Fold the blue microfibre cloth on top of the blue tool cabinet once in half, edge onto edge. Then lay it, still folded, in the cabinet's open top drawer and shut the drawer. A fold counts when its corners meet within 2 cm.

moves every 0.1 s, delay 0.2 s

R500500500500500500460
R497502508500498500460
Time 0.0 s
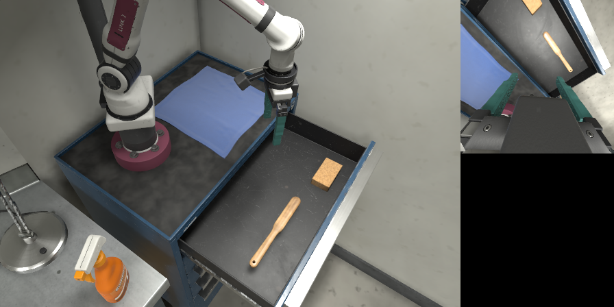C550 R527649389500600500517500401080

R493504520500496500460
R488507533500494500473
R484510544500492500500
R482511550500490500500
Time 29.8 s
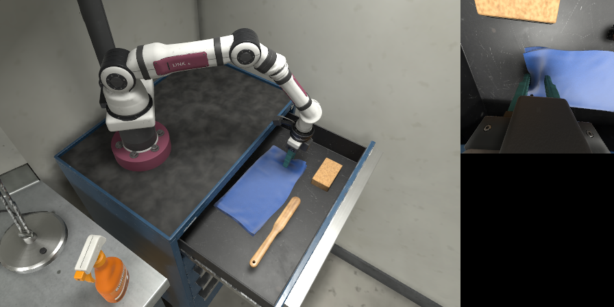C550 R552725424490599507442500418030

hold
R503487501
R507473501
R508460494
R507454484500500501470
R504453475500500500500
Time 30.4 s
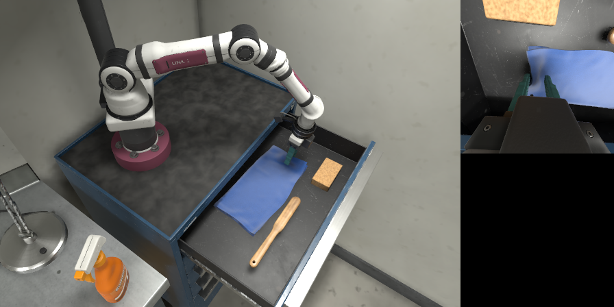C550 R553720425491599507442500418030

R499457469
R493466461498500498500
R488475454496500497500
R484481450496500496500
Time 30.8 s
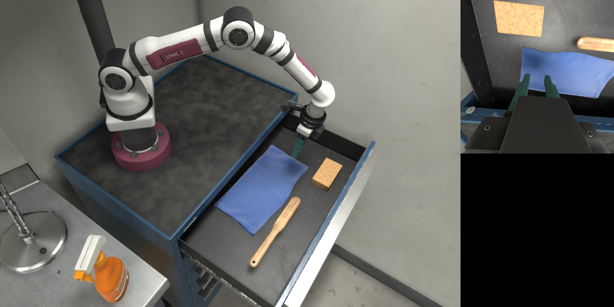C550 R555702416492599507442501418030

R483484451496500496500
R486487459496500497500
R489491469496500498500
R494495482
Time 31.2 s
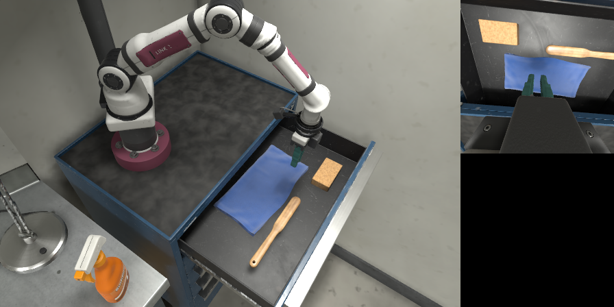C550 R549693396498600503442502418006

hold
R499500499
hold
R501500498
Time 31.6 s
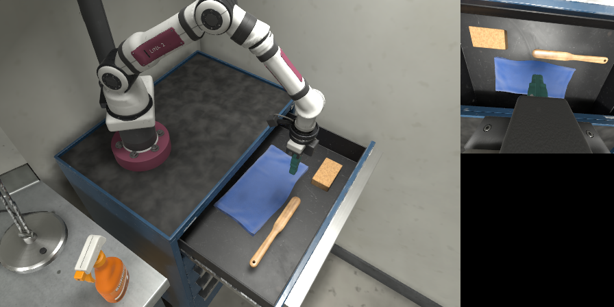C550 R546690388500600500442500418000

R506501487498500497500
R511502473496500493500
R516503460493500490500
R520503450491500488500
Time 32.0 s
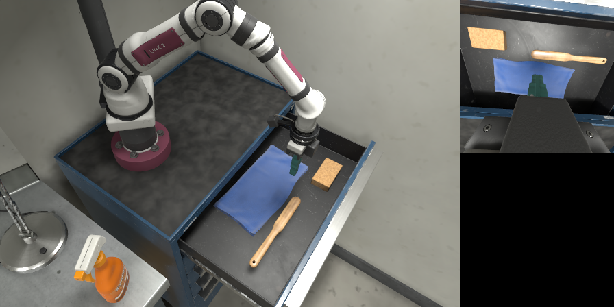C550 R547690386501600499442500418000

R522503446491500487500
R522504446491500487500
R523503445490500487500
R523503445490500487500
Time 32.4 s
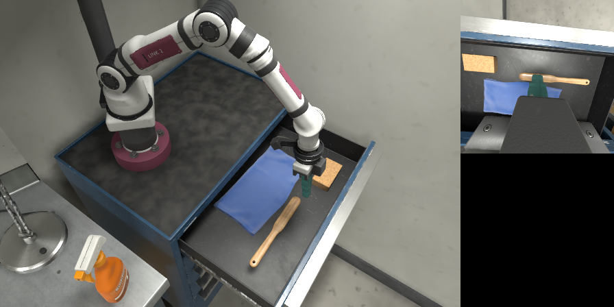C550 R554692367516598489442501418000

R523503446490500487500
R524504447490500487500
R529509454493500490500
R533516462496500494500
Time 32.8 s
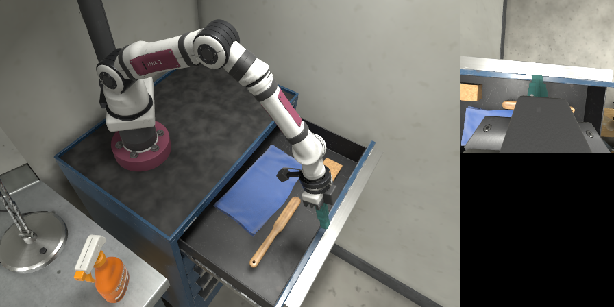C550 R564693345533592477442500418000

R525525476
R514532488
R503534498
R497531503
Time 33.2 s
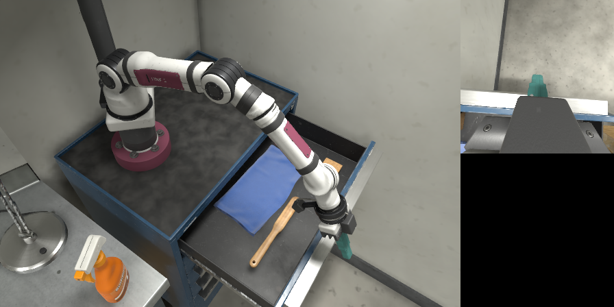C550 R575700330540587472443501418000

R491521508
R486509510
R483503512500500501500
R481501514502500503500
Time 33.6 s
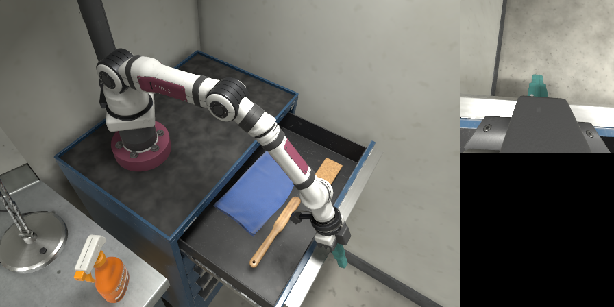C550 R574712330541587472442500418000

R473503520505500507500
R466502524507500511500
R460503528509500514500
R458502529510500514500
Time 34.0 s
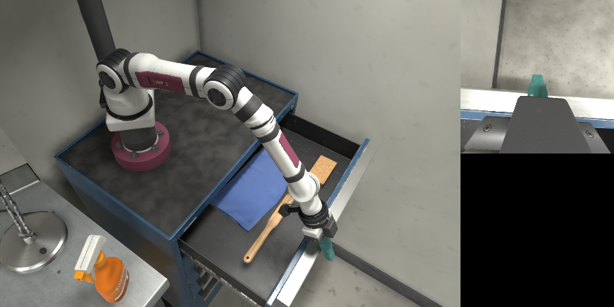C550 R566712336538589474443500418000

R458501530510500514500
R458500529510500515500
R458500529511500515500
R459500529510500514500
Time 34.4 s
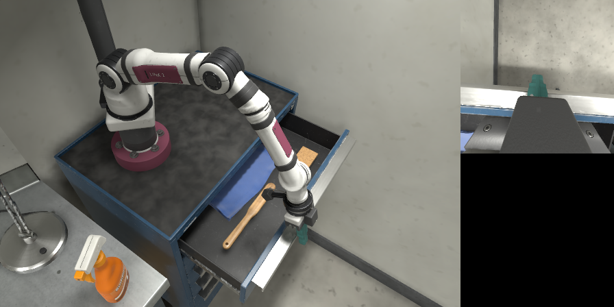C550 R550713348520597486443500418000

R461500528507500510500
R465500525504500505500
R467500524
R467500523
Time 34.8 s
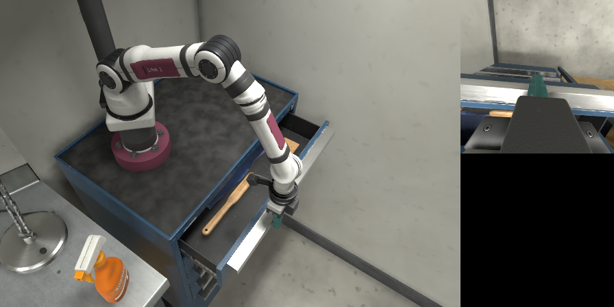C550 R533712359502600499443500418000

R467500523
R468500523
R471500521
R476500518
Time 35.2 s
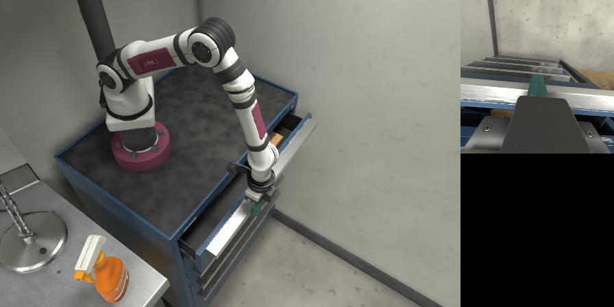C550 R520712369501600500443500418000

R486500510
R495500504500500501500
hold
hold
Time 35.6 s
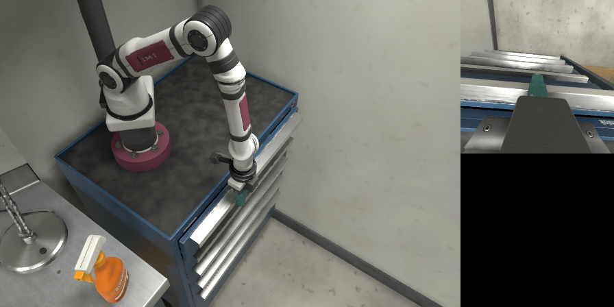C550 R510712376501600500443500418000

hold
R498500501
R496500502
R495500504
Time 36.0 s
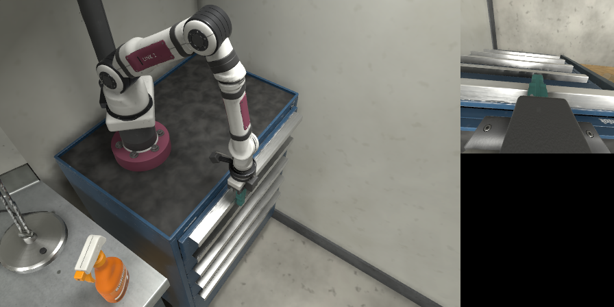C550 R510712376500600500443500418000

R495500504
R495500504
R495500504
R495500503
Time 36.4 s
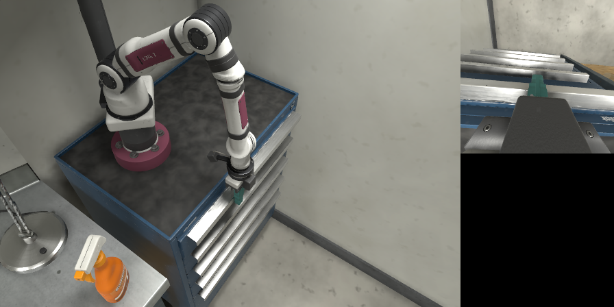C550 R508713377500600500443500418000

R495500503
R494500504
R492500505
R500500500
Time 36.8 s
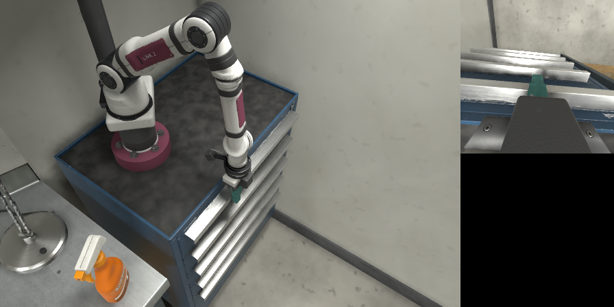C550 R507712378501600499443500418000

hold
hold
hold
hold
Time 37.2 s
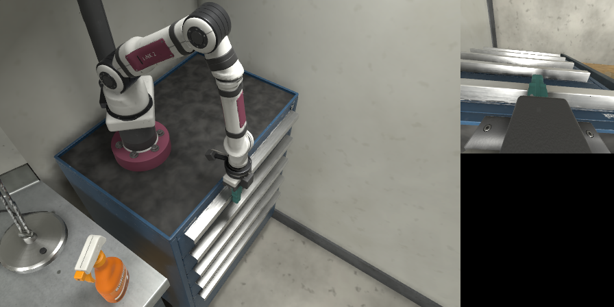C550 R507712378500600500442500418000

hold
R506495495
R513488490501500500540
R516476488501501500540
R515466489500501500540
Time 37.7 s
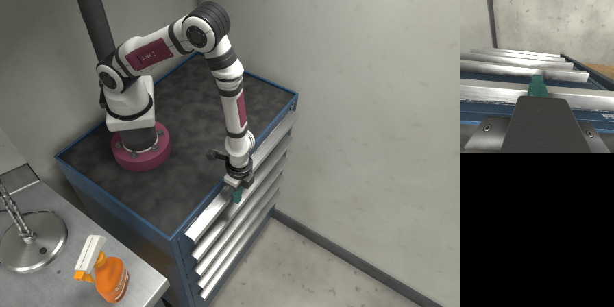C550 R508711377500600500443500418000

R512461491499500500540
R510461493500500500540
R507467495500500501540
R505476496500500501529
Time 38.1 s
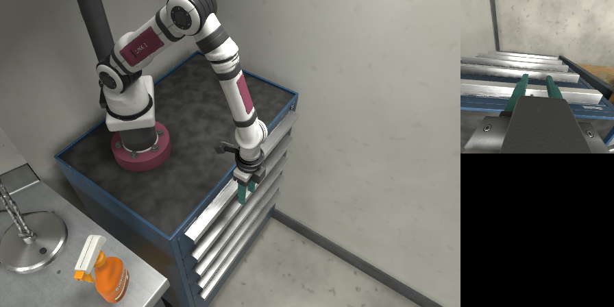C550 R514697373500600500442500418044

R503487498
R501496499
hold
hold
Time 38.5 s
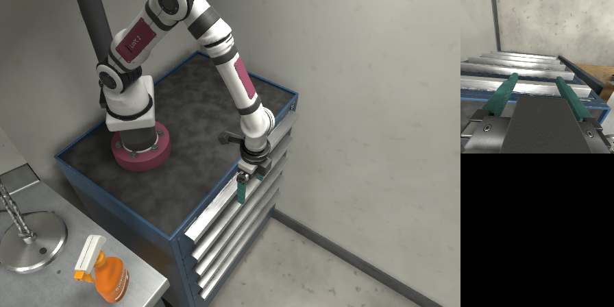C550 R516689372500600500442500418080

hold
hold
hold
hold
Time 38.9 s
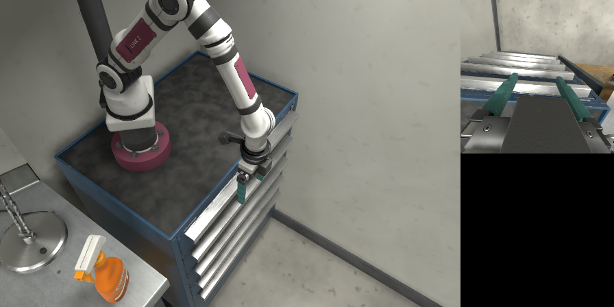C550 R516689371500600500442500418080

hold
hold
hold
hold
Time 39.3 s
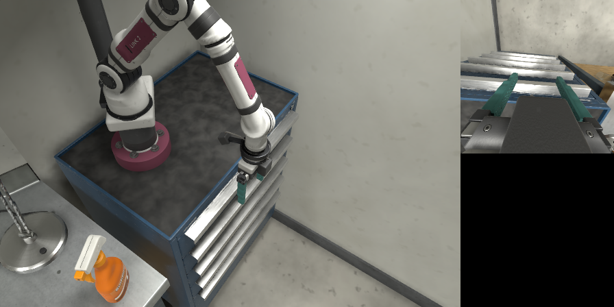C550 R516689371500600500442500419080

done
